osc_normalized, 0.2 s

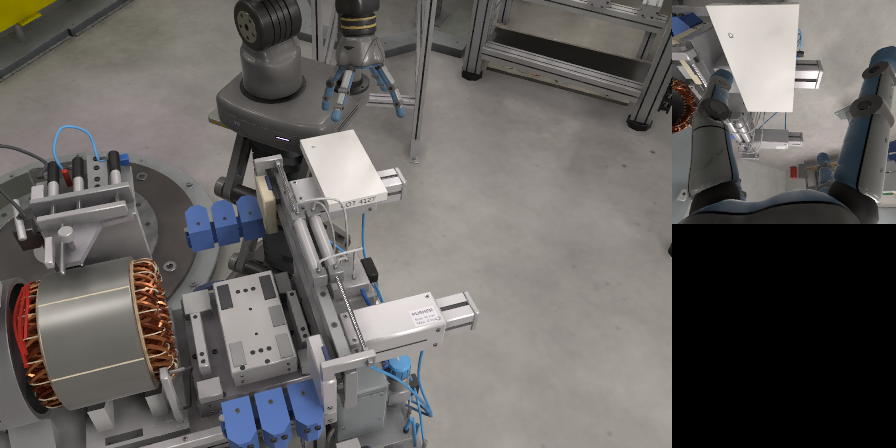R 180 292 1153, 26 21 -94, -2 98 21, 126, tips 0 -73 123, 96 0 109, 0 72 123, -96 0 109. Camera 1022 673 1811, -62 -32 -72, -46 89 0

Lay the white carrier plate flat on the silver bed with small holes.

[0.029, -0.059, -0.033, -0.073, -0.070, 0.339, -1.00, 0.000, 0.000, 0.000, 0.000, 0.000, 0.000, 0.000, 0.000, 0.000, 0.000, 0.000, 0.000]
